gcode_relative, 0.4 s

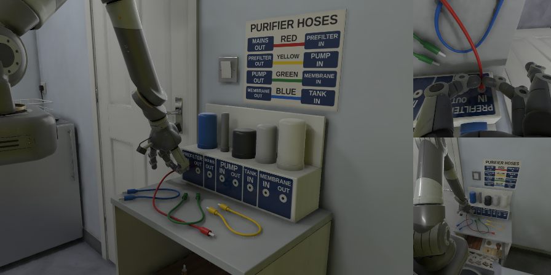R 569 176 61, 38 11 -92, -8 99 9, 1, tips 0 -15 159, 30 99 174, 0 9 161, -30 99 174. Camera 40 -728 394, 57 79 -21, 81 -59 0

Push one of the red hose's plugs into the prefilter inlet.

G91 G1 X0.2 Y0.9 Z0.0 A0.0 B0.0 C0.0 S0.0
M100 (thumb) 0.0 0.5 0.0
M100 (index) 0.0 -2.5 1.6
M100 (middle) 0.0 -0.6 -0.5
M100 (ring) 0.0 -2.6 1.6
